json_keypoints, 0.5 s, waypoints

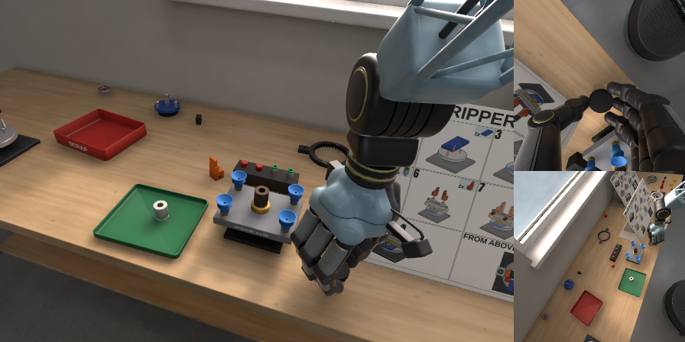R 620 -148 65, 0 0 -100, -67 74 0, 38, tips 0 -29 176, 30 21 177, 0 33 180, -30 21 177. Camera 283 -93 473, 77 19 -61, 29 -96 6
{"arm": {"points": [619.2, -148.1, 185.0, 639.1, -169.1, 65.0, 600.1, -126.1, 65.0], "thumb": [0.0, -28.8, 176.1], "index": [30.3, 20.8, 176.8], "middle": [0.0, 32.5, 179.8], "ring": [-30.3, 21.1, 176.8]}}

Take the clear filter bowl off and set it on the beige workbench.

{"arm": {"points": [619.0, -147.0, 183.2, 634.0, -163.3, 63.3, 605.3, -130.8, 63.1], "thumb": [0.0, -21.8, 174.1], "index": [30.3, 20.7, 176.8], "middle": [0.0, 20.5, 176.8], "ring": [-30.3, 21.0, 176.8]}}
